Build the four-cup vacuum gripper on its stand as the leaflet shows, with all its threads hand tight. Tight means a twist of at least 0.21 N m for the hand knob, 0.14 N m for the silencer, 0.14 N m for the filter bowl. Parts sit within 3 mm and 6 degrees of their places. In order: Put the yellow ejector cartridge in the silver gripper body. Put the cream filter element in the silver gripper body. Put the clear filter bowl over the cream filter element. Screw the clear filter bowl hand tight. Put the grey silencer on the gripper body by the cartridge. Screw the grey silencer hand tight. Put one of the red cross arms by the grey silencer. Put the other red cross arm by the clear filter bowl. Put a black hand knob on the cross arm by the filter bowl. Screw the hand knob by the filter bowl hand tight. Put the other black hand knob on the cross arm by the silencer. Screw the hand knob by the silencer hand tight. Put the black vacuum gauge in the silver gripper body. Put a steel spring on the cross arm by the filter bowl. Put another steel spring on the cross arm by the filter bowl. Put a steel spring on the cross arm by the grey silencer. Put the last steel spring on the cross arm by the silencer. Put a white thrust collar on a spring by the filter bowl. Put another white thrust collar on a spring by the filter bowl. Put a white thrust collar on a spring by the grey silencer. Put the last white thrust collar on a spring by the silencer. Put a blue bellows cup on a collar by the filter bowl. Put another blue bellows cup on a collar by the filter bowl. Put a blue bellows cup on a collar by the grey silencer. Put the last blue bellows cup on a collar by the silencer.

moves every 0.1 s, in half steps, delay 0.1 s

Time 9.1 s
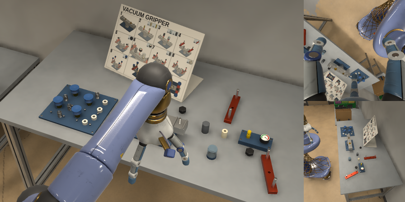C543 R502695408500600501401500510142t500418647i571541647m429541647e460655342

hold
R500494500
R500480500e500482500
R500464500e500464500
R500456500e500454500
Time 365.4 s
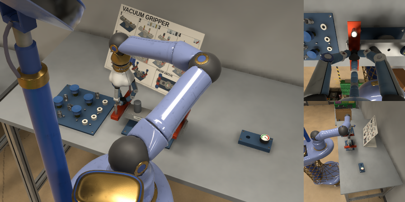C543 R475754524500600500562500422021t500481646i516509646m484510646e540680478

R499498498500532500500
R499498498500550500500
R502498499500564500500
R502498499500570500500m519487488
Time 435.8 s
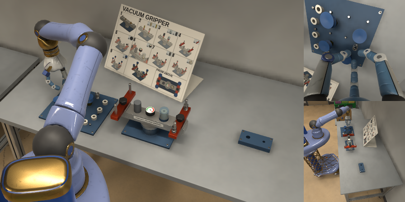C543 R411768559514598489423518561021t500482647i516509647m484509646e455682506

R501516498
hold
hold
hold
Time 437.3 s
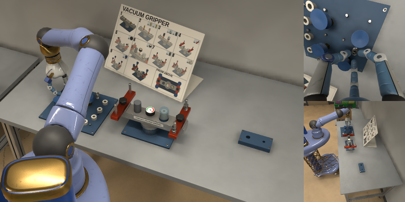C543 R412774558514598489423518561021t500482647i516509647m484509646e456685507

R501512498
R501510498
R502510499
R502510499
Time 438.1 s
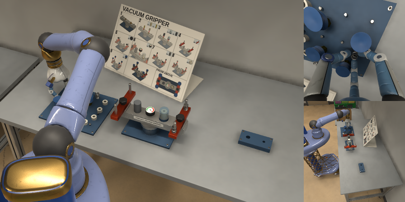C543 R413779557514598489423518561021t500482647i516509647m484509646e457687508

hold
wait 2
Rt500505500i495498500m504498500
hold
Rt500506500i495498500
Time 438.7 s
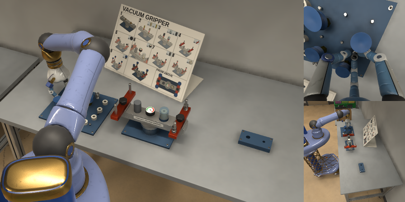C543 R413779557514598489423518561020t500482647i516509647m484509646e457687508

Rt500501500m501500500
Rt500504498i495497498m504497498
Rt500507496i492495495m509495495
Rt500509495i489493493m512493493
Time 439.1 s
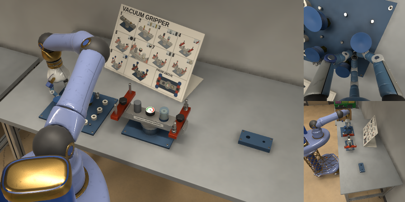C543 R413779557514598489423518561014t500486647i513508647m486508647e457687508

hold
Ri490495494
hold
hold
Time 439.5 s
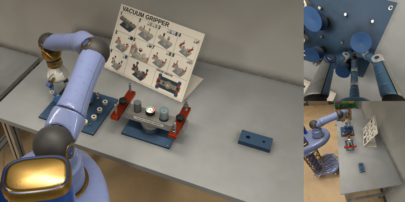C543 R413779557514598489423518561011t500487646i512506646m487508646e457687508

hold
hold
hold
R501494502
R499488502
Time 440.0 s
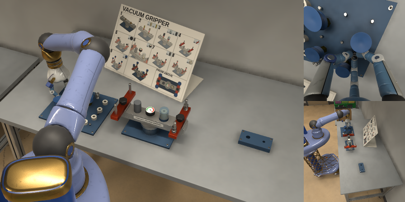C543 R413779557514598489423518561012t500487646i512507646m487508646e457687508

R497478503
R496466501
R494454502
R495444504
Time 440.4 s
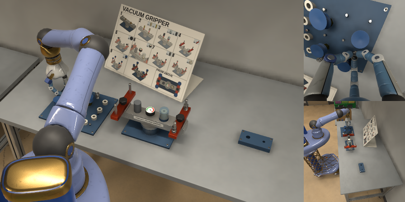C543 R412773558514598490423517561012t500487646i512507646m487508646e456685507

R503434503500498500500
R515426500
R536424493502494501500
R553430488504490505500
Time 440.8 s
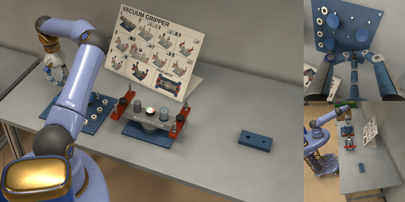C543 R414759558514599490422517560011t500487646i512507646m487508646e457679505

R568438484504490505500t500507497i490496495
R574444484502490506500
R576448481502490506500
R577452479502490506500
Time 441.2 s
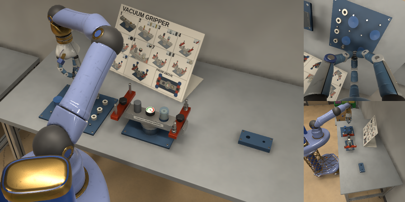C543 R428746555510599494417511554012t500487646i512507646m487508646e469669495

R583460477502490506500
R587468478502488506500
R589474477504488505500
R591480477504490505500
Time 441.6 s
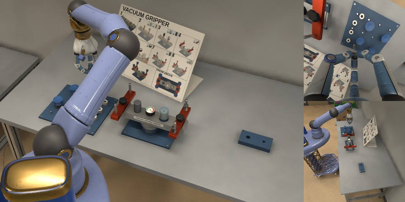C543 R445738550506600498412506547012t500487646i512507646m487508646e481664483

R593488476502490506500
R593496476502490506500
R589502477501492504500
R581504478501494502500
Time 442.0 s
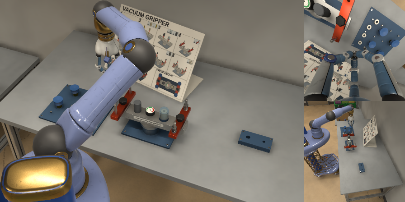C543 R465736545501600501409501541012t500487646i512507646m487508646e493664470

R569506481
R559506482
R544510487500500500500
R529516491
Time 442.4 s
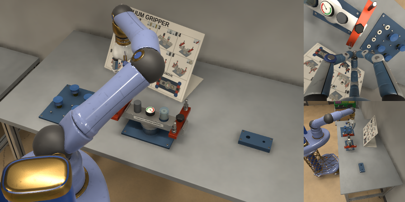C543 R479737541501600501408500539012t500487646i512507646m487508646e499666462

R513516496
R504512499
R500506500
Ri490497496
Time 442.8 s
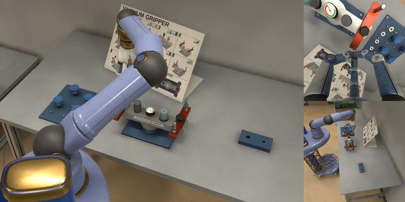C543 R481740540501600501408500539012t500487646i512507646m487508646e500667460

hold
hold
R498500501499500498500
R498500501498500494500
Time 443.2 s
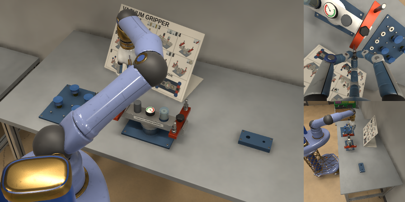C543 R481740540501600501408500539012t500487646i512507646m487508646e500667460

R498500501497500490500
R498500501499500490500
R500504500500500492500
R500508500
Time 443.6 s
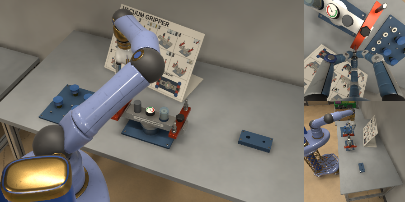C543 R481740541507600500408507539012t500487646i512507646m487508646e499666462

R498510501
R498510501
R499510498
R500510500
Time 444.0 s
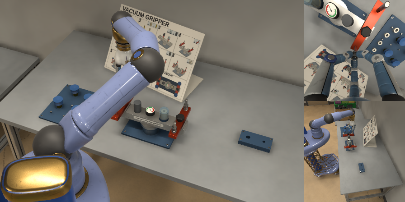C543 R481742541508600499408507539012t500487646i512507646m487508646e498666463

R500510500
R500512500
R500512500
R500512500
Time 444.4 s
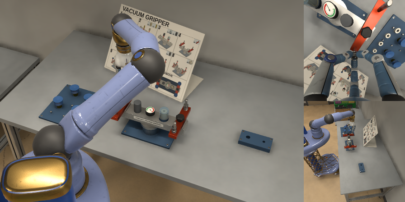C543 R481745541508600499408508539012t500487646i512507646m487508646e499667463

R500510500
R500510500
R500510500
R500510500
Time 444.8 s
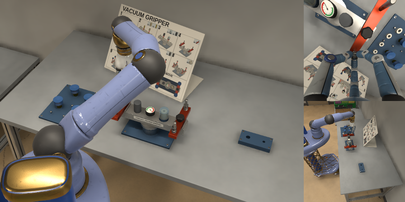C543 R481747541508600499408507539012t500487646i512507646m487508646e499668463

R500510500
R500512500
R500512500
R500510500
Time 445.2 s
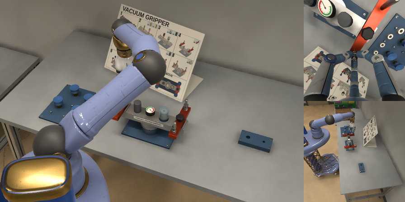C543 R481750541508600499408508539012t500487646i512507646m487508646e500669464

R500510500
R500512500
R500510500
R500506500
